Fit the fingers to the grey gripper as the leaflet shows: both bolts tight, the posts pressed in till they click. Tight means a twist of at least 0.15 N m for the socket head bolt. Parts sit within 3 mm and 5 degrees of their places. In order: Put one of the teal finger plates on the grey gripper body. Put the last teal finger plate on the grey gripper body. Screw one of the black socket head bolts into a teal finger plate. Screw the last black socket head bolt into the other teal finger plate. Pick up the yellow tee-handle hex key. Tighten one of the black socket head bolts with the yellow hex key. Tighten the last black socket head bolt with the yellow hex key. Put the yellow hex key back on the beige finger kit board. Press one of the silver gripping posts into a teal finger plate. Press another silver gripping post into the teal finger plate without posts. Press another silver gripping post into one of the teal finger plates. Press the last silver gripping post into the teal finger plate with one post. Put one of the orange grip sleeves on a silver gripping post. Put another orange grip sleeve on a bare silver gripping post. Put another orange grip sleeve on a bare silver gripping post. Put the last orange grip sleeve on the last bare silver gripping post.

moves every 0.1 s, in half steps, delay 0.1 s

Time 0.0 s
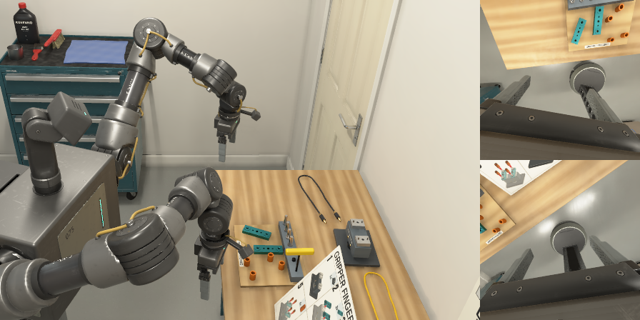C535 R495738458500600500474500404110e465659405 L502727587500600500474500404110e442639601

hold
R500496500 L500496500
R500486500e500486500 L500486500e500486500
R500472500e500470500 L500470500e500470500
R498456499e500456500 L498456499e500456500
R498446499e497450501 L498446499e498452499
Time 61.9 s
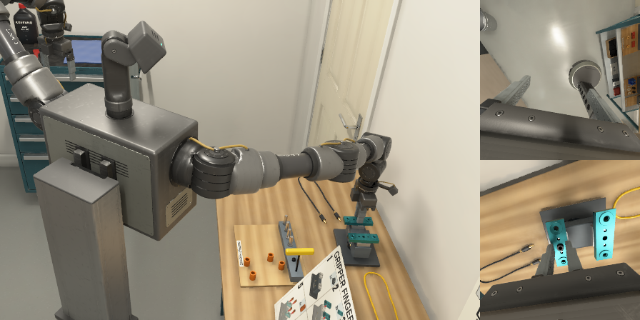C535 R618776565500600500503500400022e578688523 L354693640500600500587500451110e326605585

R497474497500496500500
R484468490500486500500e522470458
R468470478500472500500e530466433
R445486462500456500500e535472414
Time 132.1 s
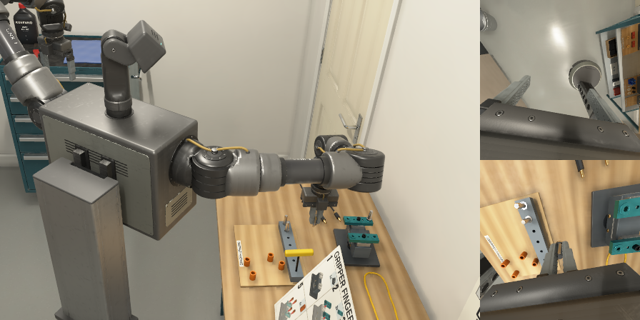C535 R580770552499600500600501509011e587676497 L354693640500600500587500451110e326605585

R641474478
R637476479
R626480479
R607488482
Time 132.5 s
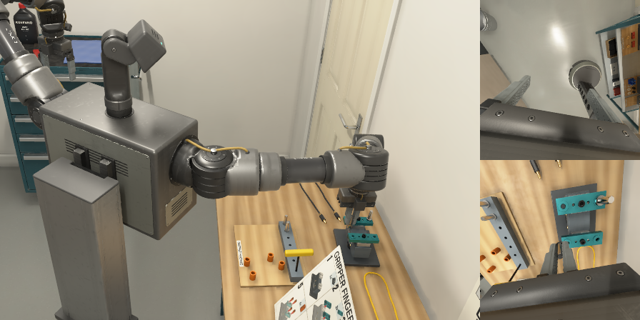C535 R608765547499600500600501509011e587673495 L354693640500600500587500451110e326605585

R583500487
R555510493
R528514496
R511512498
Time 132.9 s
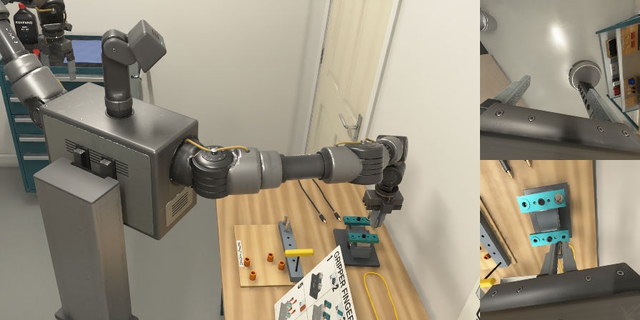C535 R625764544499600500600501509011e586674502 L355693640500600500587500451110e326605585

R500508498
hold
hold
hold
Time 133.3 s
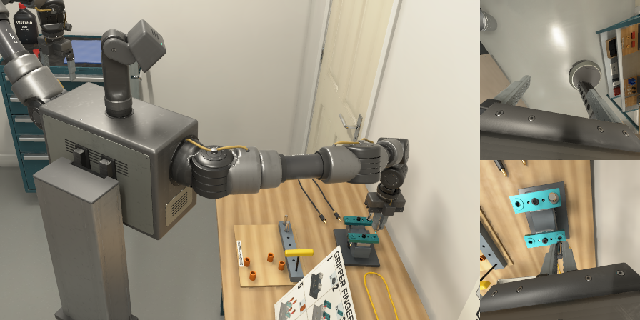C535 R627766543500600500600500509011e586675503 L354693640500600500587500451110e326605585

R500512502
R500524502
R500530502
R500526500
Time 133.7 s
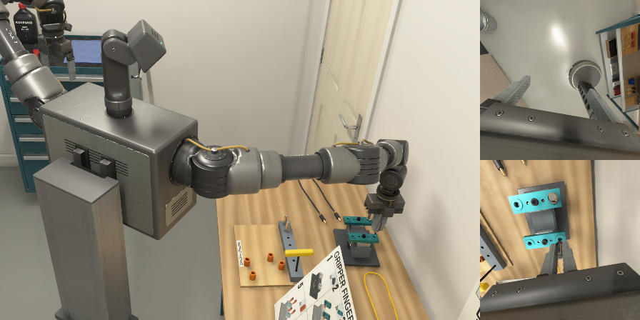C535 R627768544500600500600500509011e585676504 L354693640500600500587500451110e326605585

R500522500
R500522498
R500520500
R500516500
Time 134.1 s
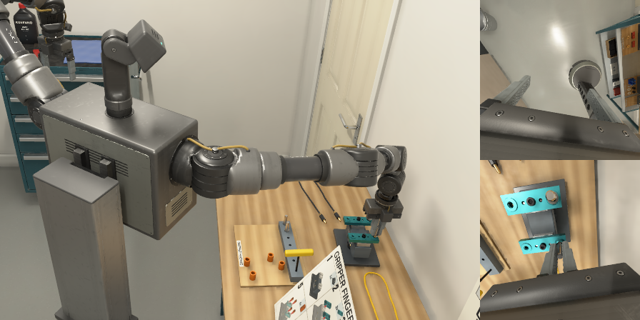C535 R627773544500600500600500509011e585680505 L354693640500600500587500451110e326605585

hold
hold
hold
R500504500
R500498500
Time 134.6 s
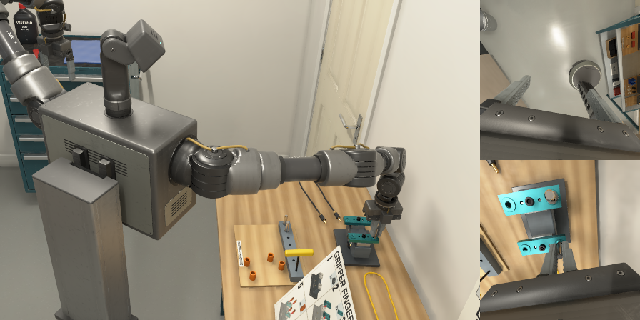C535 R627774544500600500600500508011e585680506 L354693640500600500587500451110e326605585

hold
hold
hold
R500498500500500500515
hold
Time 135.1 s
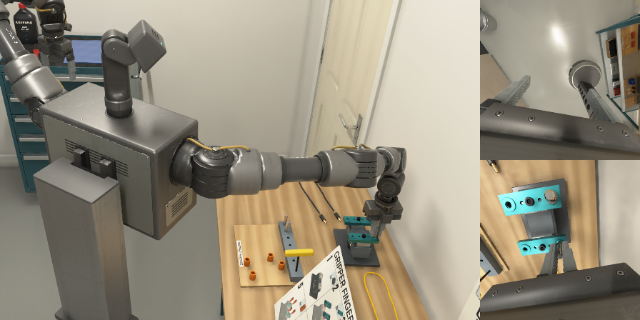C535 R627774544500600500600500509011e585680505 L354693640500600500587500451110e326605585

hold
hold
R500496500
R500488500
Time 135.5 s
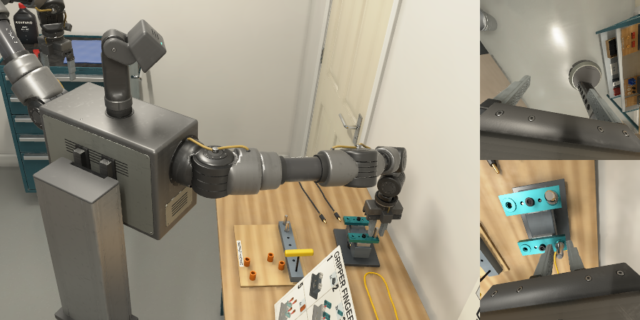C535 R627773544500600500600500509026e585680505 L354693640500600500587500451110e326605585

R500478500
R500466500
R498458500
R494454501
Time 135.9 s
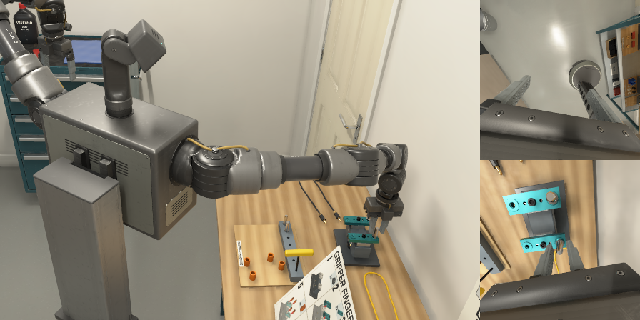C535 R627769544500600500600500508026e585678504 L354693640500600500587500451110e326605585

R485454503e504462484
R462464512e505468479 Le500500500
R433480521
R401500528
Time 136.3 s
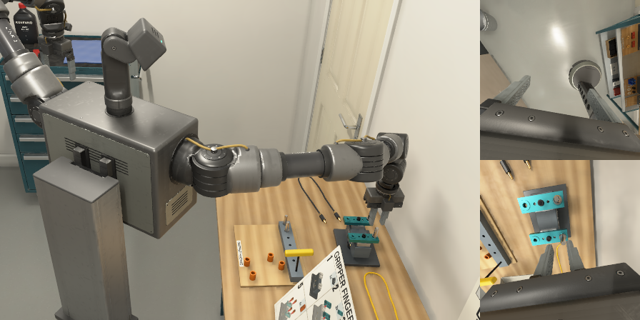C535 R624761545500600500600500508026e586671501 L354692640500600500587500451110e326604586

R381510533
R370520535
R370522537e499508514
R367522540
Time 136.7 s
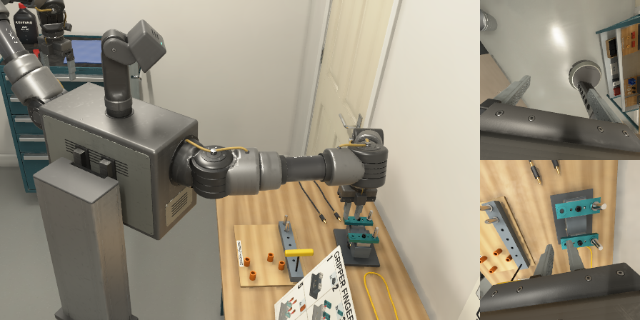C535 R602762551501600500600499508026e587672496 L354692640500600500587500451110e326605585

R369522539
R368528538
R372536535
R390548531e480532565
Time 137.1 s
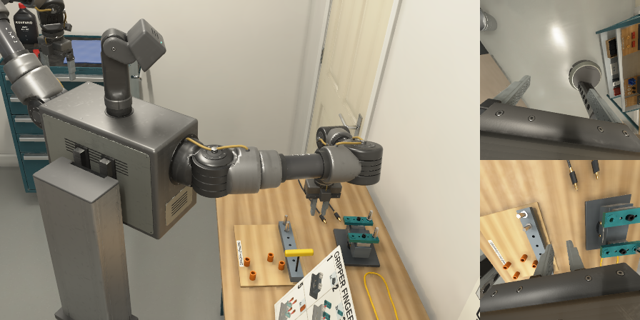C535 R577767559501600500600499508026e586675504 L354693640500600500587500451110e326604585

R412562524e480536559
R445574516
R472578506
R493566503
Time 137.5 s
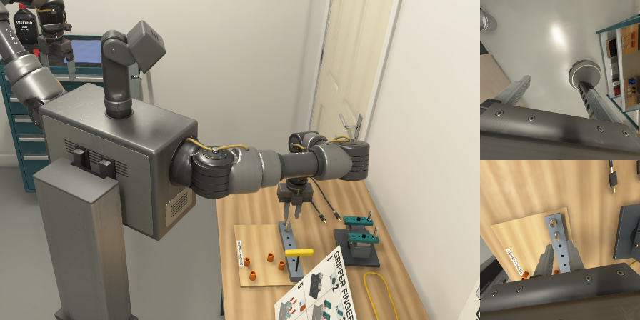C535 R558778564500600500600500509026e582682516 L354693640500600500587500451110e326605585

R500550498
R502532500
R500520500
hold
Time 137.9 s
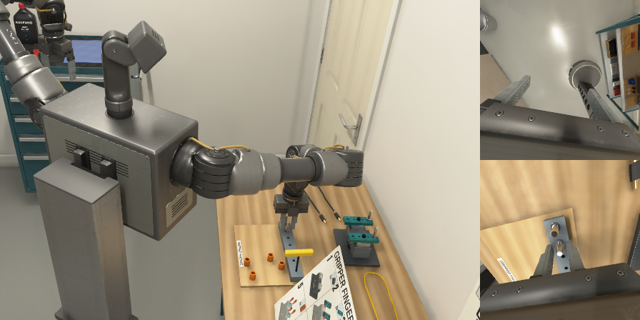C535 R558789564500600500600500508026e580689517 L355692640500600500587500451110e326605585

hold
hold
R500500498
hold
